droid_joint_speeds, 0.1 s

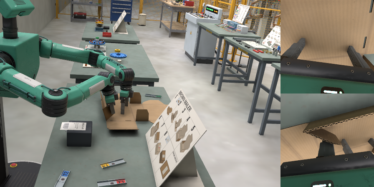R joints 81 31 -84 99 -104 77 -123, 626 -65 46, 21 20 -96, -21 97 16, 0. L joints 79 18 -82 74 78 -91 50, 681 61 15, 1 0 -100, 10 99 0, 110. Torso joints 580. Base. Camera 782 -1588 760, -1 93 -36, 100 4 8

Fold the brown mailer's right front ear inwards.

[-0.04, 0.02, -0.04, 0.26, -0.10, 0.02, 0.25, 1.00, 0.00, 0.00, 0.00, 0.00, 0.00, 0.00, 0.00, 0.00, 0.000, 0.000, 0.000, 0.00]
